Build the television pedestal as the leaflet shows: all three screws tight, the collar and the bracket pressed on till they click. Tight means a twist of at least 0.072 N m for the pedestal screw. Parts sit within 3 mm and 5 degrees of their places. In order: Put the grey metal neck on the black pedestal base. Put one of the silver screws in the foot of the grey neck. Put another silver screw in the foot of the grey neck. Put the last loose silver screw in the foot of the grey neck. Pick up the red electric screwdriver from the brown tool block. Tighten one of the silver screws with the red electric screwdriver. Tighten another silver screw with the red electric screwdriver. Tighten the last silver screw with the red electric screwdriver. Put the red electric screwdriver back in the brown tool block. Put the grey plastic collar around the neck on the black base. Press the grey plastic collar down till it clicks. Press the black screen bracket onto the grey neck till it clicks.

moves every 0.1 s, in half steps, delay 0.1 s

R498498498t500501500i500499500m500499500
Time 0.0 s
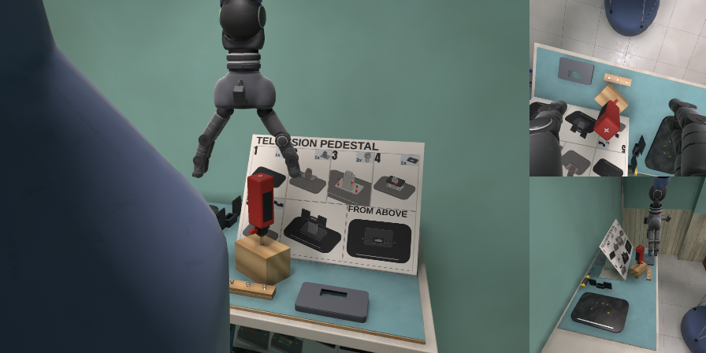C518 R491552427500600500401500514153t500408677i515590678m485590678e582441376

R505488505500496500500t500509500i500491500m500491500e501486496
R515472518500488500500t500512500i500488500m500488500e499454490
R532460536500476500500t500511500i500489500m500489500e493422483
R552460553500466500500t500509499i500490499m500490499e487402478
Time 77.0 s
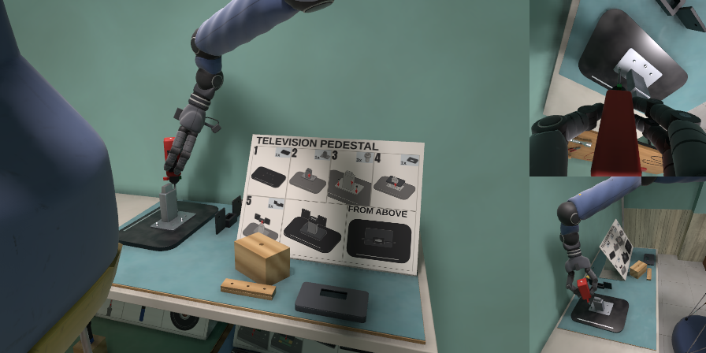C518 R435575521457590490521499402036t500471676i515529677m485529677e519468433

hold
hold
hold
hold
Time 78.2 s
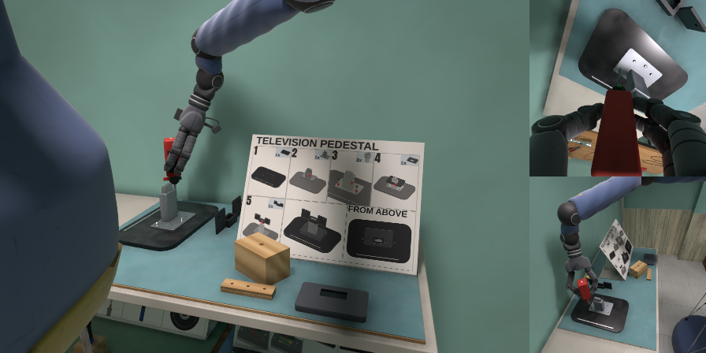C518 R434576521457590490521499402036t500471676i515529677m485529677e519468433

hold
hold
hold
R499506496
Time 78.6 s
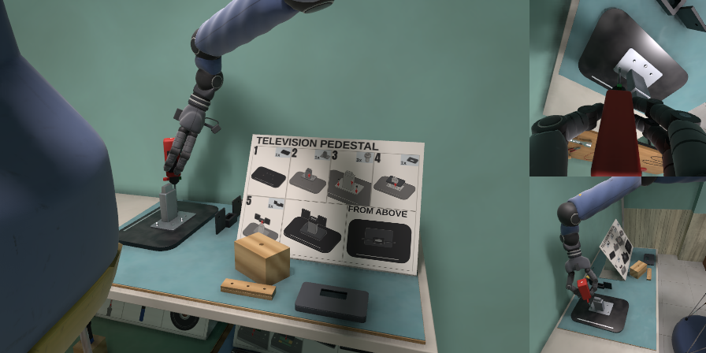C518 R434576521457590490521499402036t500471676i515529677m485529677e519468433

hold
hold
hold
hold
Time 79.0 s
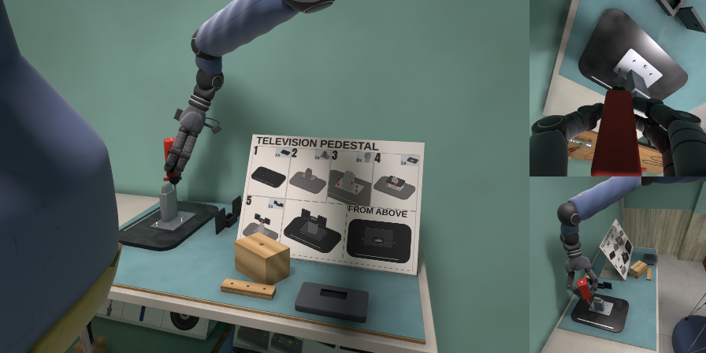C518 R435576521457590490521499402036t500471676i515529677m485529677e519468433

hold
hold
hold
hold
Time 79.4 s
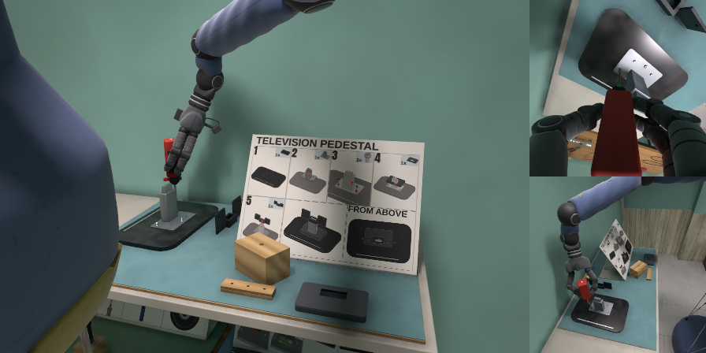C518 R435576521457590490521499402036t500471676i515529677m485529677e519468433

Rt500523492i500480494
hold
hold
hold
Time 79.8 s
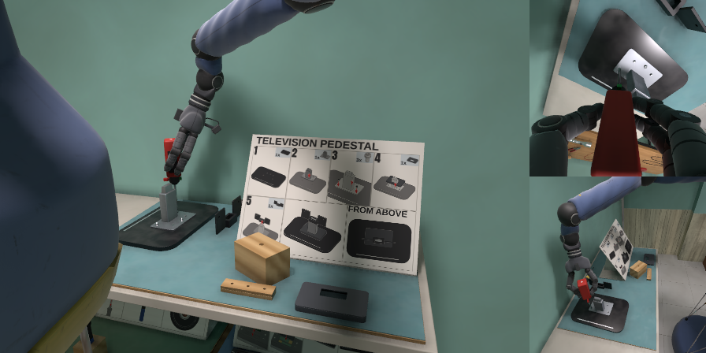C518 R435576521457590490521499402036t500471676i515529677m485529677e519468433

R497506496
hold
hold
hold
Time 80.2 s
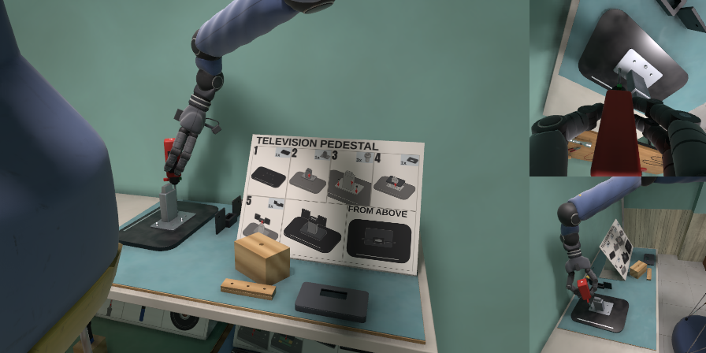C518 R435576521457590490521499402036t500471676i515529677m485529677e519468433

R497506496
hold
hold
R495504495
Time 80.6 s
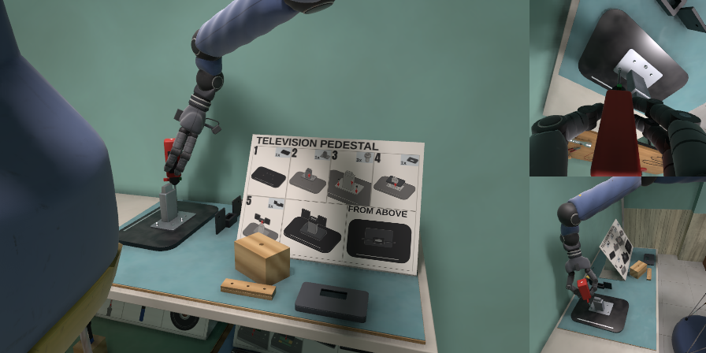C518 R435576521457590490521499402036t500471676i515529677m485529677e519468433

hold
R495504497
hold
hold
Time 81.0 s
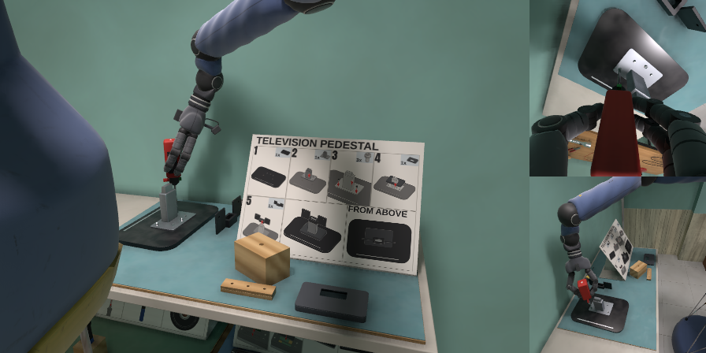C518 R434576521457590490521499402036t500471676i515529677m485529677e519468433

hold
R497504496
R497504494
R497506494
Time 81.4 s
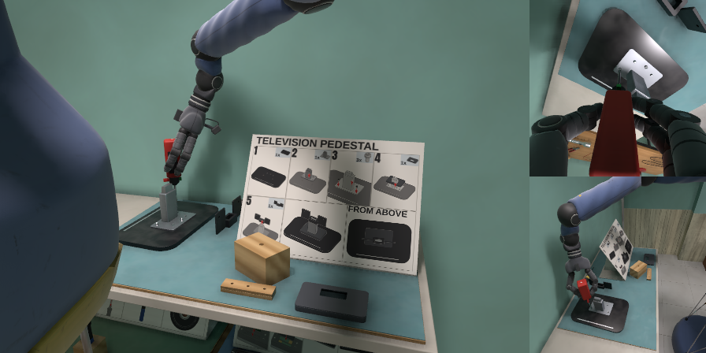C518 R435576521457590490522499402036t500470676i515528677m485529677e519468433

hold
hold
hold
hold
hold
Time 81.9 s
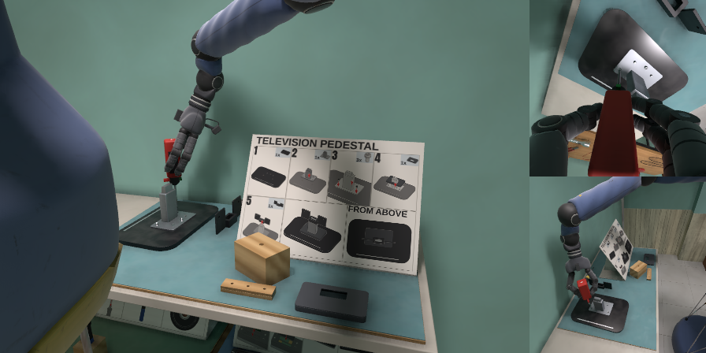C518 R435576521457590490523500403036t500470676i515528677m485529677e519468433

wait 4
R497506496
hold
hold
R495500497
R495496497
R495494497498498500500
R496492499500492500500
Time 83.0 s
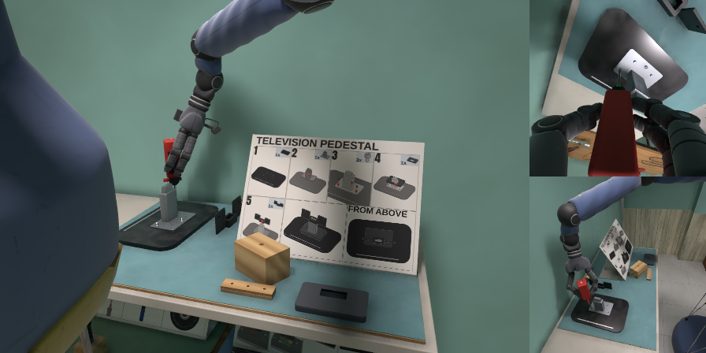C518 R435576521457590489523499403036t500470676i515528677m485529677e518468433

R497492496500494500500
R499488496
R501474496500500500500
R505462493
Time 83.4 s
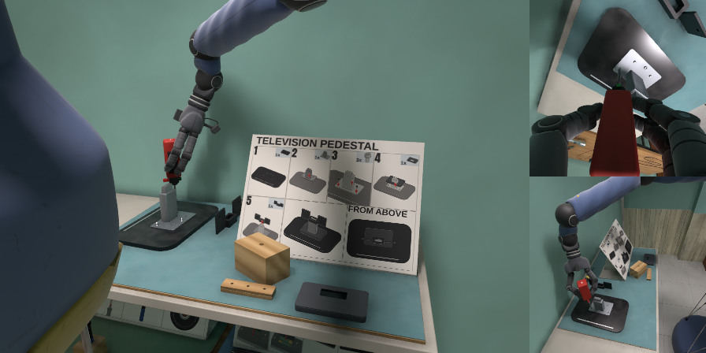C518 R434576521458590487527499404036t500470676i515528677m485528677e517466433

R523468480502500500500
R539484464504498499500
R536492444502494500500
R518494431500490500500
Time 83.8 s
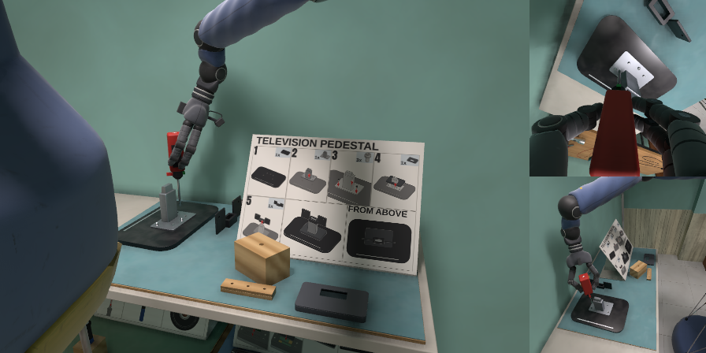C518 R440571516458590489528501404036t500470676i515528677m485528677e530463429

R501502441500488500500
R494506460500492500500
R493508479498496500500
R497504490
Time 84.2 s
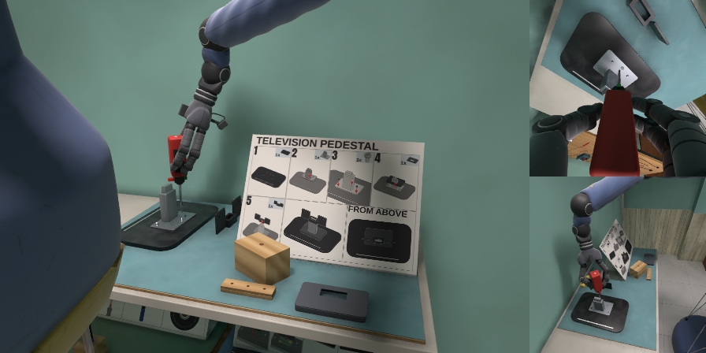C518 R441572505459590487534502406036t500470676i515528677m485528677e535464427

hold
R500498498
hold
hold
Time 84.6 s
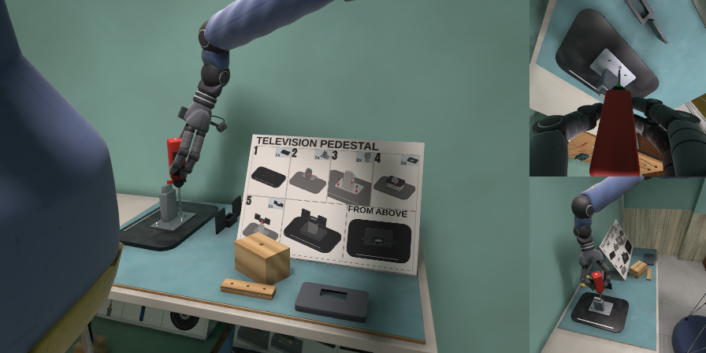C518 R441573505459590486534501406036t500470676i515528677m485528677e535464427

hold
R498502500
R498508502500500498500
R498512500
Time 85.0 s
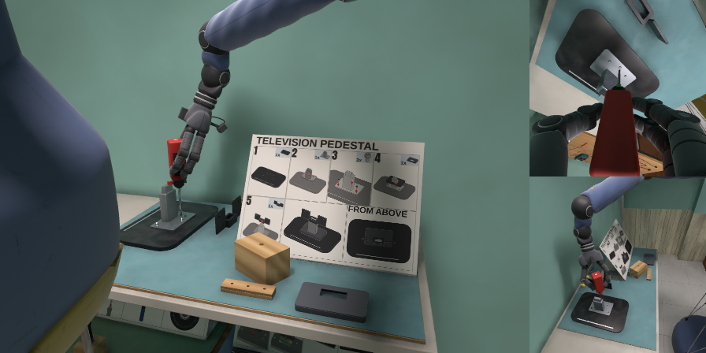C518 R441574505459590486534501406036t500470676i515528677m485528677e534465427

R498510498
hold
hold
R497502496
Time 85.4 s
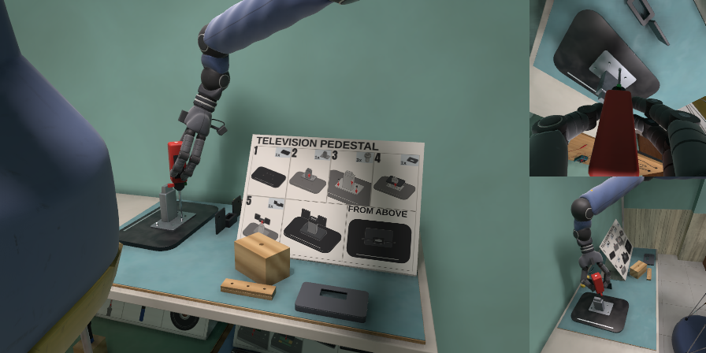C518 R441575505459590485534500406036t500470676i515528677m485528677e534465427

hold
hold
hold
R497504496
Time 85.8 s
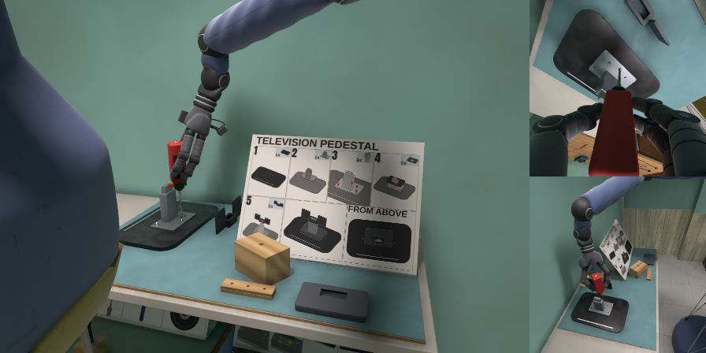C518 R441575505459590485534500406036t500470676i515528677m485528677e534465427

hold
hold
R498506498
hold
